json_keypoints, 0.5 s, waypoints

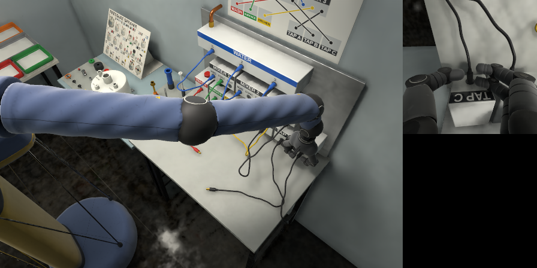R 940 -689 902, 15 9 -98, -3 100 8, 20, tips 0 -22 159, 15 21 160, -15 21 160. Base. Camera 255 -969 1961, 35 49 -80, 76 -64 -6
{"arm": {"points": [921.9, -699.3, 1020.3, 940.7, -709.0, 900.5, 939.3, -668.8, 903.8], "thumb": [0.0, -22.0, 158.9], "index": [15.2, 20.8, 160.0], "middle": [-15.2, 20.9, 160.3]}, "base": [0.0, 0.0, 0.000]}

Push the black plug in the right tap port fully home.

{"arm": {"points": [922.6, -699.0, 1016.1, 941.7, -709.2, 896.3, 940.4, -669.0, 899.5], "thumb": [0.0, -22.3, 158.9], "index": [15.2, 21.6, 160.5], "middle": [-15.2, 21.1, 160.2]}}
